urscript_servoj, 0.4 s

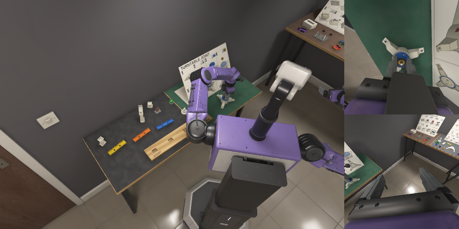R joints 151 115 76 144 45 102 -13, 401 -393 405, 87 -5 -50, 5 -98 19, 94. L joints 106 7 44 68 107 69 -43, 582 71 50, 0 0 -100, 93 36 0, 25. Torso joints 761. Base. Camera -487 266 1233, 58 10 -81, 17 -99 0
servoj([2.6413, 2.0049, 1.3316, 2.5109, 0.7896, 1.7780, -0.2256]) # right
rq_move(0) # right
servoj([1.8507, 0.1194, 0.7710, 1.1906, 1.8659, 1.2078, -0.7572]) # left
rq_move(186) # left
set_torso([0.761])
set_base([0.000, 0.000, 0.0000])

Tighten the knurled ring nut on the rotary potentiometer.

servoj([2.6406, 2.0069, 1.3302, 2.5121, 0.7887, 1.7765, -0.2254]) # right
servoj([1.8816, 0.0825, 0.7014, 1.1880, 1.9673, 1.1652, 0.2401]) # left
set_base([0.000, 0.000, 0.0001])
